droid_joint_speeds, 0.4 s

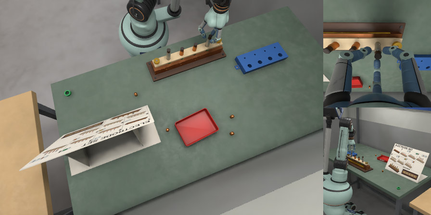R joints -47 -5 116 -9 62 -12, 244 249 138, -1 0 -100, 46 89 0, 31, tips 0 -24 147, 21 12 146, -21 12 146. Torso joints 166. Base. Camera 699 -125 760, -30 7 -95, 31 95 -2

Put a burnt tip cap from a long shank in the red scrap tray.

[0.00, 0.00, 0.00, 0.00, 0.00, 0.00, 0.87, 0.000, 0.022, 0.000, -0.014, -0.008, 0.000, 0.015, -0.008, 0.000, 0.000, 0.000, 0.000, 0.000]
